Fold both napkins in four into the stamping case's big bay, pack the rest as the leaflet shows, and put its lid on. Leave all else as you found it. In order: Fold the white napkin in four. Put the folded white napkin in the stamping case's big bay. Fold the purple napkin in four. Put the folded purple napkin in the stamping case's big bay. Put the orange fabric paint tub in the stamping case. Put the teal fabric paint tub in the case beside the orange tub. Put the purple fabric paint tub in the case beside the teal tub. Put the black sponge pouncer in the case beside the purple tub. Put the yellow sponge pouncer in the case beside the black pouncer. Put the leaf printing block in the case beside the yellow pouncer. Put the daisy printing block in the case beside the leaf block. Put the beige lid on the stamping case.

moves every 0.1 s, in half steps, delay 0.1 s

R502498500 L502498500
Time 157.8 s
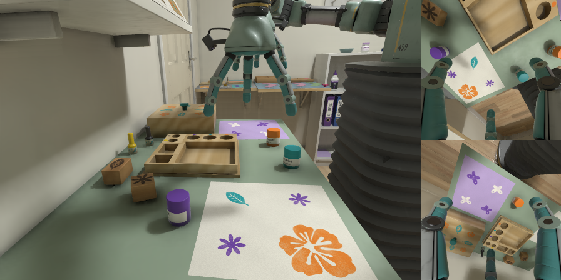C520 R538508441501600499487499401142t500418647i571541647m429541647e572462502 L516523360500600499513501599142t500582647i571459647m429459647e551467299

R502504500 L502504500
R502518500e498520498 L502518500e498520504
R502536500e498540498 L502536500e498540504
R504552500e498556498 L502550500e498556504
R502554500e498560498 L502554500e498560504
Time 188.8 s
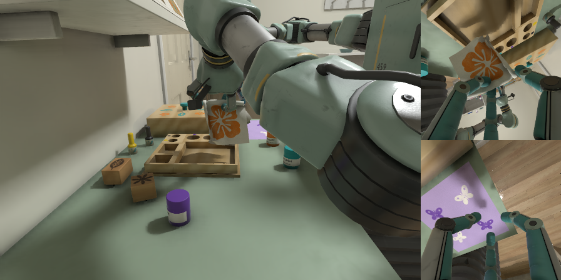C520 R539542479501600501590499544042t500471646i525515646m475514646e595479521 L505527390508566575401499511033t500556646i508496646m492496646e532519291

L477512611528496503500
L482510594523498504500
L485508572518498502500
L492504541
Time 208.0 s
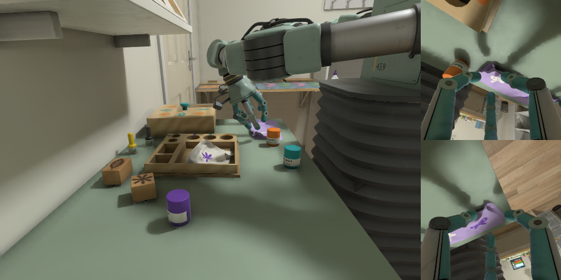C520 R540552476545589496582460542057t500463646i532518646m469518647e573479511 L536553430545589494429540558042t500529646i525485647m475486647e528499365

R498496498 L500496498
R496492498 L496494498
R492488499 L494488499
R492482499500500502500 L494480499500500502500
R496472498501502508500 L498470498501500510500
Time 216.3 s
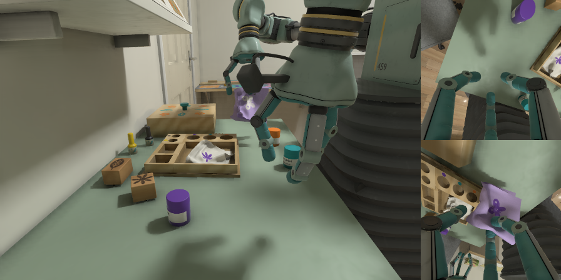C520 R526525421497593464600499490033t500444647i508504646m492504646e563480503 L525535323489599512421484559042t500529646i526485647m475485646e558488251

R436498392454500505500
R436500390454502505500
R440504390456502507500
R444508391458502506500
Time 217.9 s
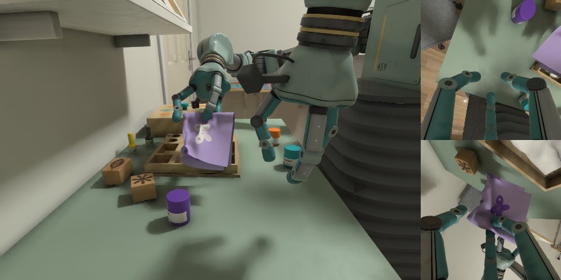C520 R495529363488554417599504488033t500444647i508504646m492504646e542511470 L525535322489599512421484559042t500529646i526485647m475485646e558488251

hold
hold
hold
hold
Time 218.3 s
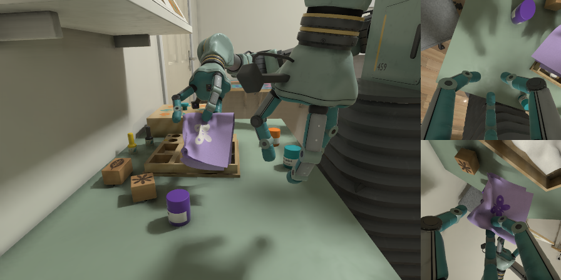C520 R495529363487554417599504488033t500444647i508504646m492504646e542511470 L525535322489599512421484559042t500529646i526485647m475485646e558488251

hold
hold
hold
R496510502
R492524505
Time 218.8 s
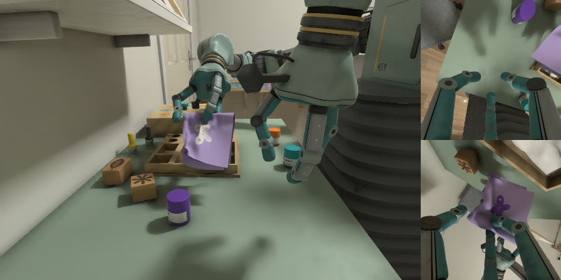C520 R496529363487554417599504488033t500444647i508504646m492504646e542511470 L525535322489599512421484559042t500529646i526485647m475485646e558488251

R487542511500500498500
R486550520502500498500
R487552533506498495500
R493546549510498495500
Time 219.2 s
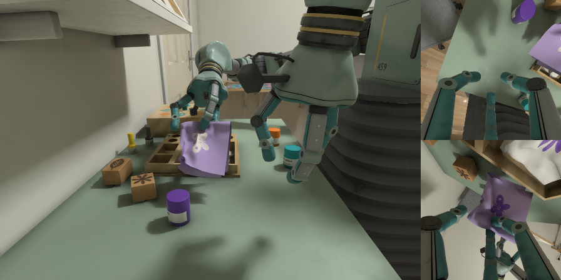C520 R493536365488554417599503488033t500444647i508504646m492504646e543515470 L525535322489599512421484559042t500529646i526485647m475485646e558488251

R498536562513498493500
R503526572517498494500
R506520578519498494500
R508518580520498496500
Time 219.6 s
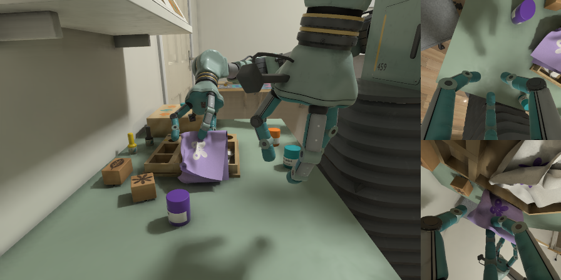C520 R493542374491561421599501489033t500444647i508504646m492504646e545513475 L525535322489599512421484559042t500529646i526485647m475485646e558488251

R508516578520500496500
R510516575520500498500
R509514571518500498500
R507512566514500499500
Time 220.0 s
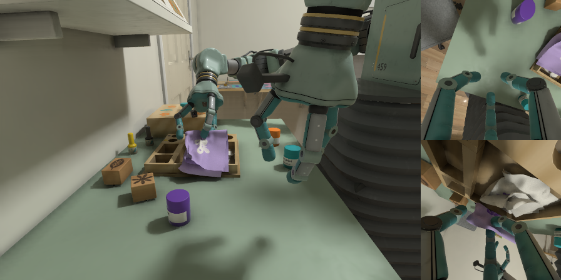C520 R494546387493569428599500490033t500444647i508504646m492504646e547509481 L525535322489599512421484559042t500529646i526485647m475485646e558488251

R508510557510500499500
R507508548
R505504532504500500500
hold
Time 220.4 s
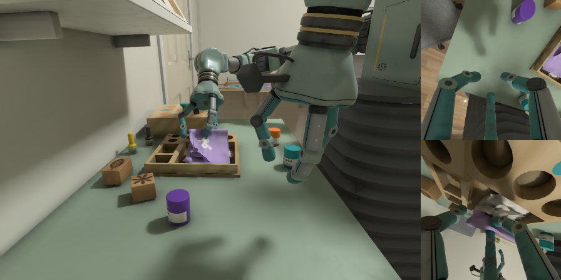C520 R495548396493573432599500489033t500444647i508504646m492504646e550508486 L525535322489599512421484559042t500529646i526485647m475485646e558488251

hold
hold
hold
Ri508505499m492505499
hold
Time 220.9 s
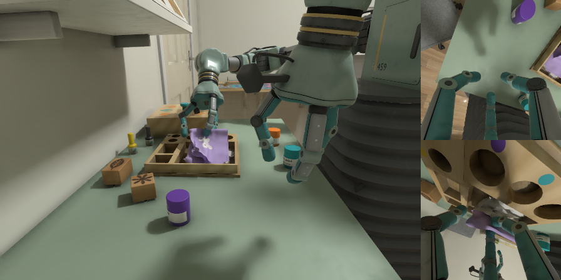C520 R495548397493574433599500489033t500444647i508504646m492504646e550508486 L525535322489599512421484559042t500529646i526485647m475485646e558488251

Ri508505499m492505499
Ri510506501m490506501
Ri511507501m489507501
Ri512507501m488507501
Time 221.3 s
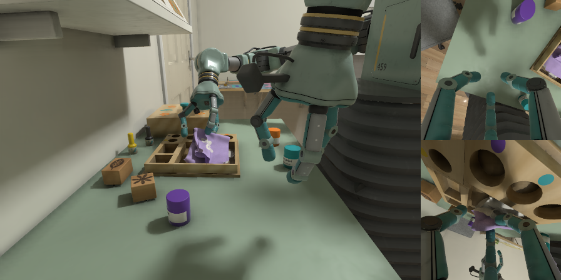C520 R495548397493574433599500489049t500444647i518510646m481510646e550508486 L525535322489599512421484559042t500529646i526485647m475485646e558488251

Ri511507501m490507501
hold
hold
Rm498501500
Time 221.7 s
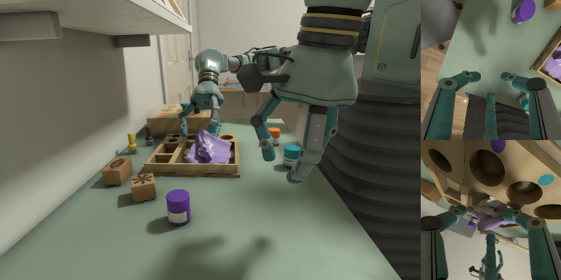C520 R495548397493574433599500489068t500444647i530518647m470518647e550508486 L525535322489599512421484559042t500529646i526485647m475485646e558488251

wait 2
R505488508500500502500
R508480515500502504500
R510470521505502508500
R512468519511504509500
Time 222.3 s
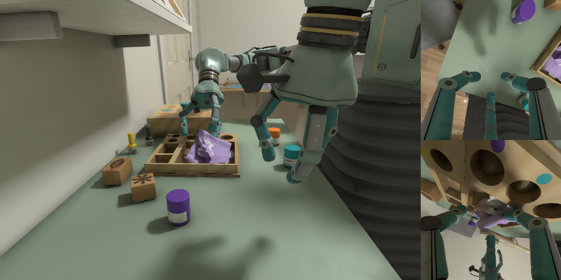C520 R495547398492574433599501489069t500444647i531518647m469518647e551506488 L525535322489599512421484559042t500529646i526485647m475485646e558488251

R516474502521504510500
R518484482533506509500
R519492466541506508500
R518496456545506505500
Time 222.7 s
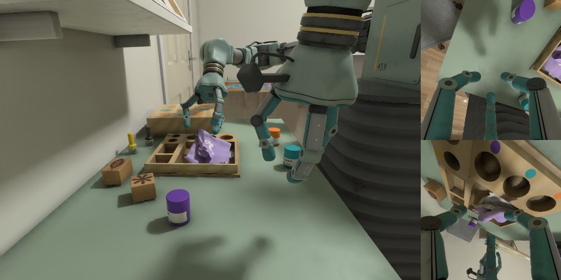C520 R497543398487581443599507487069t500444647i531518647m469518647e548499486 L525535323489599512421484559042t500529646i526485647m475485646e558488251

R514502456547504503500
R510506459546504501500
R504512465546504499500
R499516470546504495500
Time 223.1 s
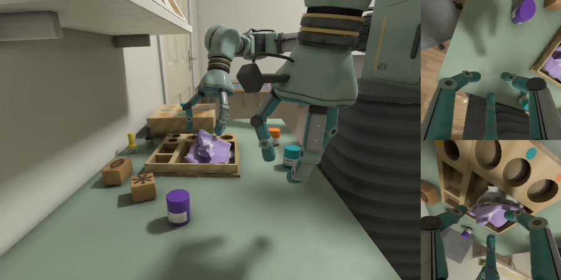C520 R499545392485592465598512487069t500444647i531518647m469518647e540489474 L525535322489599512421484559042t500529646i526485647m475485646e558488251

R495520474547502491500
R492524479545502489500
R492524483539502490500
R493526487531502493500
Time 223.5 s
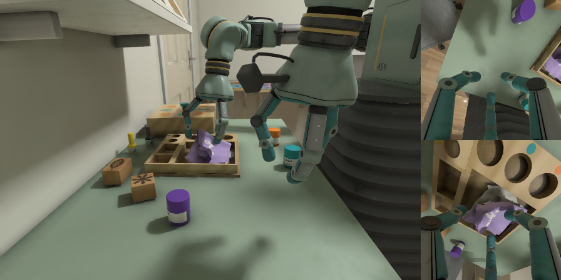C520 R498549388489599489599510489069t500444647i531518647m469518647e534482457 L525535322489599512421484559042t500529646i526485647m475485646e558488251

R497528492522500496500
R500530498
R502528500
R502522502
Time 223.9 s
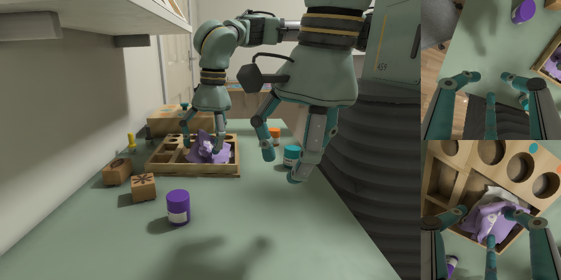C520 R497553387492600501599508489069t500444647i531518647m469518647e532482450 L525535322489599512421484559042t500529646i526485647m475485646e558488251

R502514500
hold
hold
R502498502
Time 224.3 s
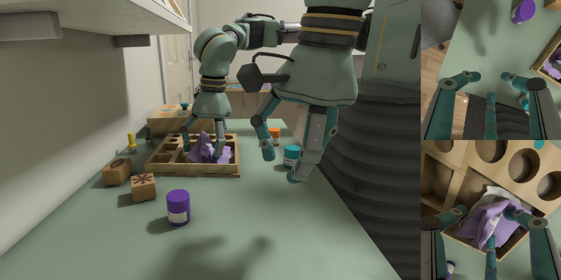C520 R497556387492600502599508489069t500444647i531518647m469518647e532484449 L525535322489599512421484559042t500529646i526485647m475485646e558488251

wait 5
R502496504
hold
hold
R502498502
hold
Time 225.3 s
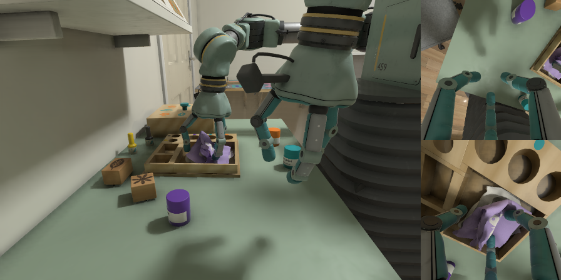C520 R497556387492600501599508489069t500444647i531518647m469518647e532484449 L525535322489599512421484559042t500529646i526485647m475485646e558488251

hold
R502490500500500504500
R500482500501500510500
R492474501502500516500
R482472504502500522500
R473476507503500526500
